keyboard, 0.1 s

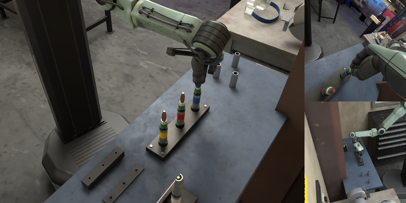R 147 613 719, -1 100 0, 23 1 97, 1, tips 19 45 148, 31 63 149, 8 67 149, -13 48 73. Base. Camera 767, 0 70 71, 100 0 0

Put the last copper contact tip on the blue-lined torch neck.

> a1 e9 x1 thumb 1 1 0
